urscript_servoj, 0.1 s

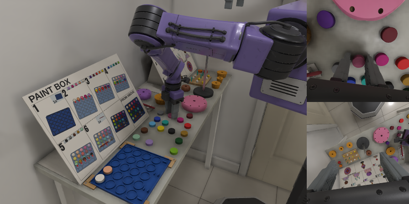R joints 170 40 42 112 -2 -107 80, 381 -187 1215, 0 0 -100, 0 100 0, 94. L joints 101 28 47 104 75 60 -49, 444 121 798, 0 0 -100, -97 26 0, 34. Torso joints 765. Base. Camera -70 778 1335, 60 -63 -50, -73 -69 0
servoj([2.9604, 0.6902, 0.7299, 1.9588, -0.0298, -1.8736, 1.3951]) # right
rq_move(0) # right
servoj([1.7697, 0.4883, 0.8286, 1.8238, 1.3131, 1.0543, -0.8549]) # left
rq_move(163) # left
set_torso([0.765])
set_base([0.000, 0.000, 0.0000])

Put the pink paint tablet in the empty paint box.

rq_move(174) # left
set_base([0.000, 0.000, -0.0001])
